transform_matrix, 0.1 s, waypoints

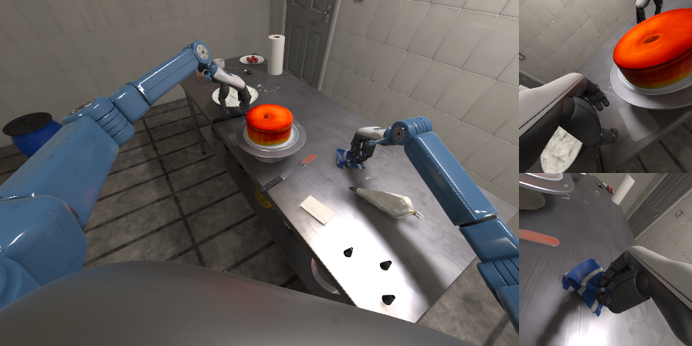R 875 -248 22, 4 1 -100, 93 37 4, 13, tips 22 49 176, 30 82 178, 6 84 178, -18 80 173, -39 83 155. L 948 332 131, 0 0 -100, -61 79 0, 60, tips 21 -26 176, 30 -107 178, 6 -107 178, -18 -108 173, -40 -111 155. Camera 136 19 654, 65 16 -75, 23 -97 0
right matrix: -0.371 0.927 0.044 0.875 0.929 0.371 0.009 -0.248 -0.008 0.045 -0.999 0.022; gripper: 0.013; thumb: 0.022 0.049 0.176; index: 0.030 0.082 0.178; middle: 0.006 0.084 0.178; ring: -0.018 0.080 0.173; little: -0.039 0.083 0.155
left matrix: -0.795 -0.607 0.002 0.948 -0.607 0.795 -0.001 0.332 -0.001 -0.002 -1.000 0.131; gripper: 0.060; thumb: 0.021 -0.026 0.176; index: 0.030 -0.107 0.178; middle: 0.006 -0.107 0.178; ring: -0.018 -0.108 0.173; little: -0.040 -0.111 0.155

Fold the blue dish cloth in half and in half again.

right matrix: -0.372 0.928 0.031 0.869 0.928 0.372 0.003 -0.249 -0.009 0.030 -1.000 0.018; gripper: 0.033; thumb: 0.022 0.040 0.177; index: 0.030 0.093 0.178; middle: 0.005 0.094 0.178; ring: -0.018 0.092 0.173; little: -0.039 0.095 0.155
left matrix: -0.795 -0.607 0.002 0.949 -0.607 0.795 0.000 0.332 -0.001 -0.001 -1.000 0.131; gripper: 0.061; thumb: 0.021 -0.025 0.176; middle: 0.006 -0.107 0.179
